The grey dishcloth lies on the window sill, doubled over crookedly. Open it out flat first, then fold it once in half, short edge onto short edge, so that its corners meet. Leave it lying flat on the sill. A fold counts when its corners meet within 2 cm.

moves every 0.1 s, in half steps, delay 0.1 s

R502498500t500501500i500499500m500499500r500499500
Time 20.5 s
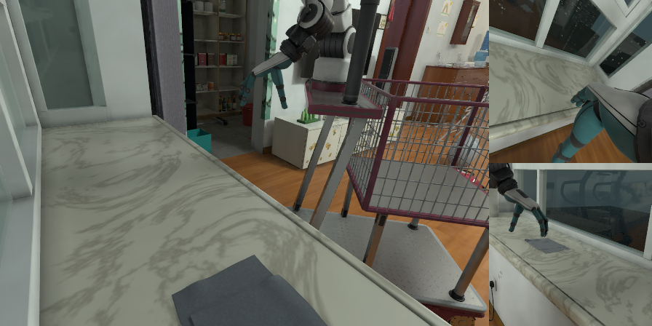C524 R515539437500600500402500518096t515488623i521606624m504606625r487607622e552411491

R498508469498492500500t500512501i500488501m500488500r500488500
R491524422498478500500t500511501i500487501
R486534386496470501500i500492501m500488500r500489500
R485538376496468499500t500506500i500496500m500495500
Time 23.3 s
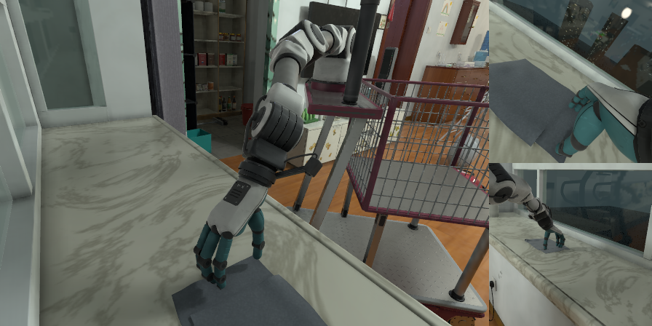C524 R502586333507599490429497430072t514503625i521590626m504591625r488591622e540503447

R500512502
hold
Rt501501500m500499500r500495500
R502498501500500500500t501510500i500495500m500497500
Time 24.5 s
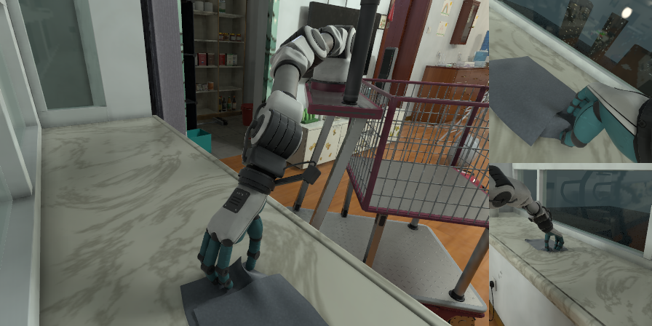C524 R501587333507599490429497430039t516521624i521575625m504576625r488573622e541504447

R502498501m500498500r500497500
Rt500499500r500498500
hold
Rt500495501i500503501m500503501r500504500
Rt500488501i500510501m500510501r500514501
Rt500483501i500516501m500516501r500516501
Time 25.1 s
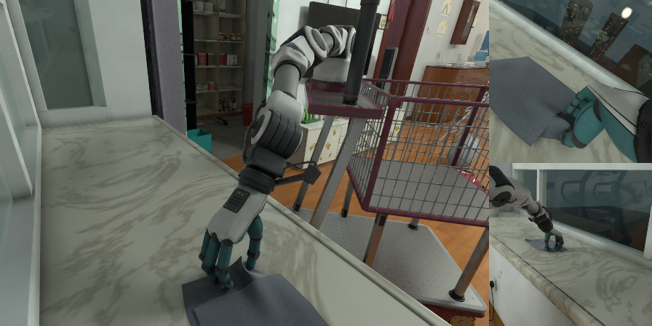C524 R501587333507599490429497430042t515519624i521576625m504575625r488572622e541504446

Rt499484500i500513500m500516500r500516500
Rt499487499i500508499m500513499r500511499
Rt499491498m500509499
Rt500494499
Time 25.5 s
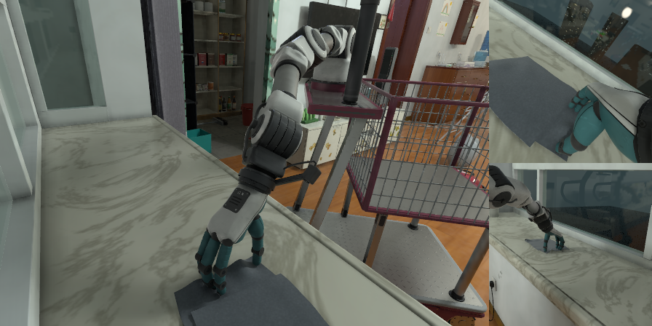C524 R502587333507599490429498430075t515502624i521591625m504593625r488591622e541505446

hold
Rt500498500m499501501
Rt500499500m499500501
Rt500501500i500498500r500498500
Rt500509501i500495500m500497500r500495500
Rt501516501i500491501m500495500
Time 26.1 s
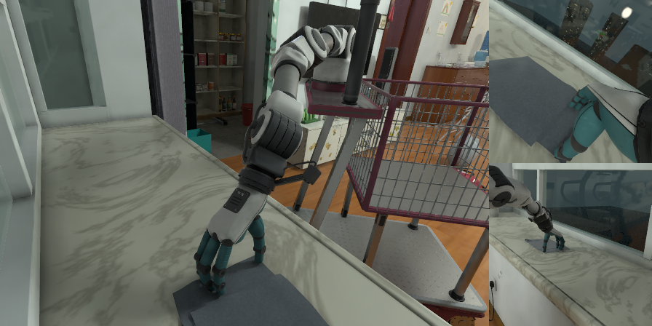C524 R502587333507599490429497430079t515499624i521591625m504595625r488591622e541504446

R502500501t501519500i500491500m500494500r500496500
R500502502t500511500m500495500r500496500
R497502513i500496500m500495500r500494500
R492502527t499502500i500497500m500494500r500492500
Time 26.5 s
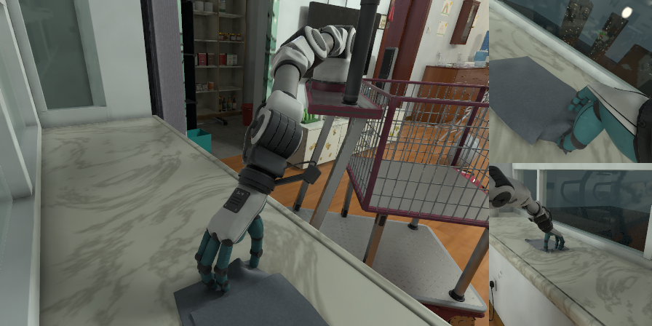C524 R501587333507599490429498430056t516514624i521581625m504590625r488586622e540503447

R482502550m500494500r500493500e450446529
R474502570i500498500r500495500
R465502591i500498500m500496500r500496500
R462502604i500498500r500497500
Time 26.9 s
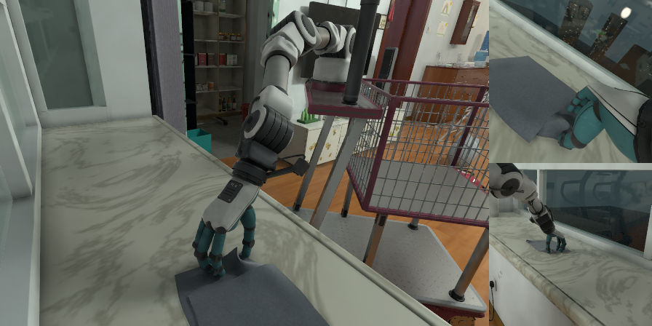C524 R497587344507599489429497430049t517517624i521578625m504584625r488578622e530489454

R460502609r500497500e460420545
R459502607i500498500m500498500e464434544
R459502607r500498500e461446549
R461502607
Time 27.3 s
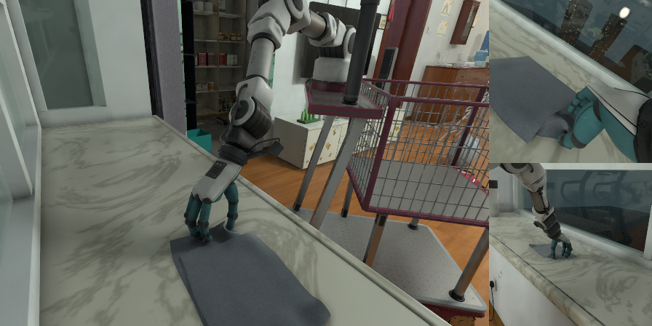C524 R488587365506599489429497430046t517517624i521576625m504581625r488574622e522473463

R460502609m500499501r500498500
R461502607t498499500
R462502609m500499500
R462504609t498500500i500499500m500499500
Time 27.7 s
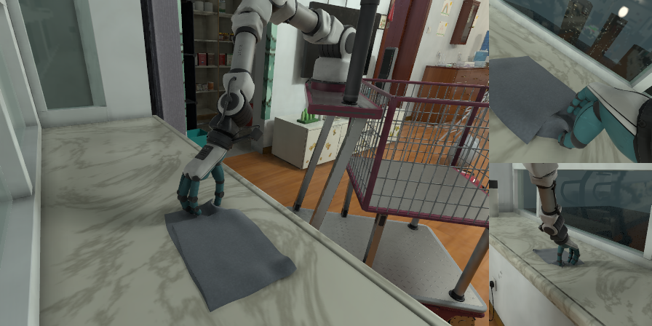C524 R480587387506599489429497430046t517517624i521576625m504580625r488572622e509468481

R461504607e447492592
R461502605e457492589
R459502607m500499500r500499500e458496595
R459502607e462500596
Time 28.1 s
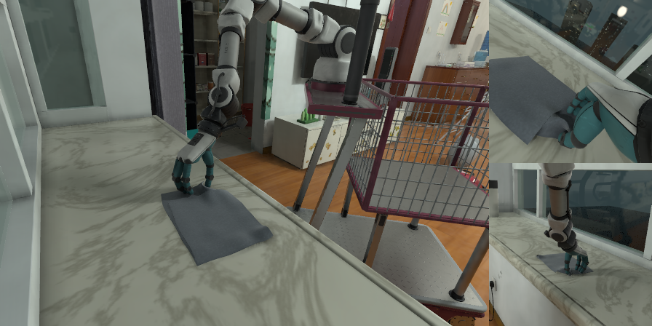C524 R472587408506599489429497430044t516518624i521575625m504579625r488572622e499466500

R459502607e469500597
R461502605e473502596
R464502596e476510595
R471502580i500499500e480514585
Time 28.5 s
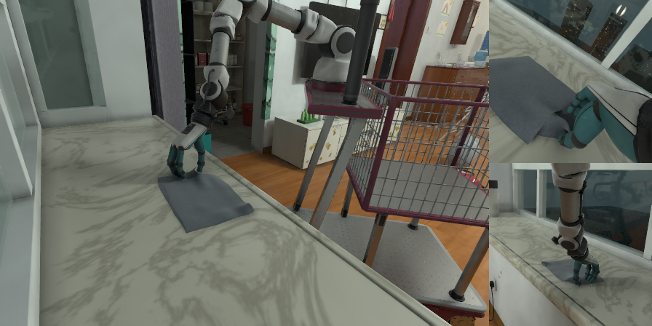C524 R463588430506599490429497430044t516518624i521575625m504579625r488571622e493466520

R481502556t499500500e487512561
R488500536e491510539
R496488517e498498523
R500468506500496500500t499503500i500498500m500498501e505478511
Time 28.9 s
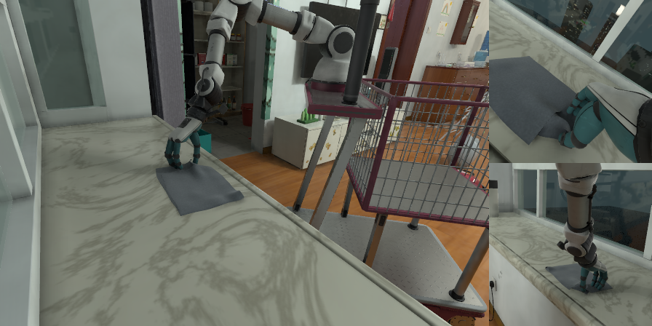C524 R459587440507599490429497430043t516518624i521574625m504579625r488571622e492467530

R504448491500474502500t500516497i500491498m500494499r500499500e516456496
R506438482501446506500t502532491i500482496m500490498e523442476
R508444473502424508500t500501500i500499500m500499500e527446450
R509454471504414507500t499488503i500508502m500500501r500502500e529458427
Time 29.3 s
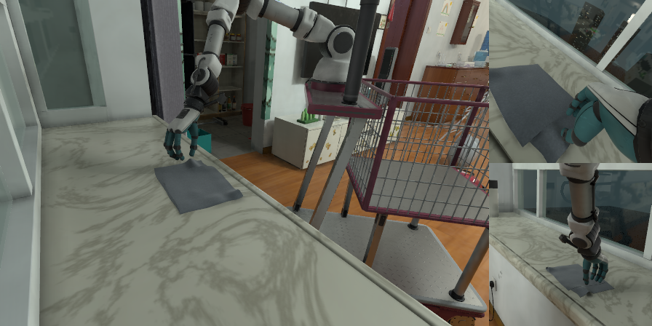C524 R460577438506600492450497414012t516539620i521561623m504571624r488570622e496456525

R511470468502410508500r500503500e525482411
R510484475504416507500i500505501e522500408
R506494484501452504500e512508443
R503496495500484502500
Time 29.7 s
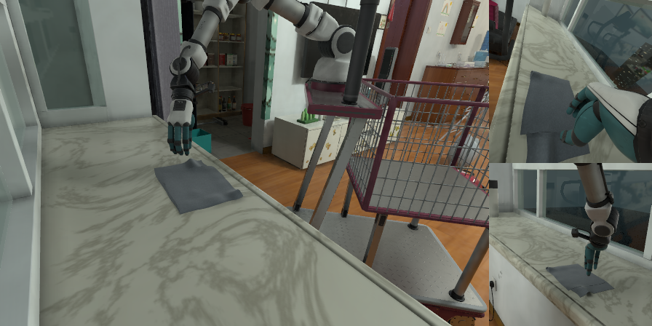C524 R461573433504600497503497400036t515522625i521572626m504573625r488573622e500454512

hold
R502498500
R502500500500498500500
R505514495500482502500e500518475
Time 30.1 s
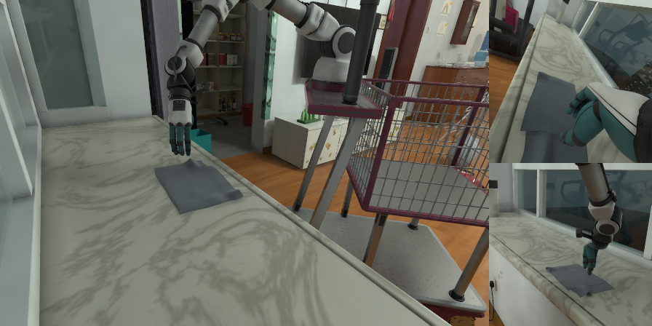C524 R461573432503600498510497401037t515521625i521572626m504573625r488573622e500455509

R507532488501464504500e499538455
R510540481503458505500e502548444
R509540485503462505500e503548448
R509536487501468504500e505544453
